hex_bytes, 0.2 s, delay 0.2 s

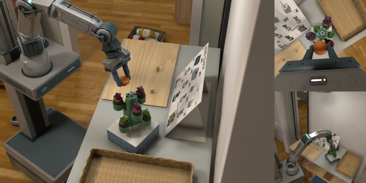R -91 1074 1196, 25 95 -21, -66 1 -75, 46. Camera 1399, -2 69 72, 100 3 0

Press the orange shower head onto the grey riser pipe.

88F82E85280C80C7D6ABE
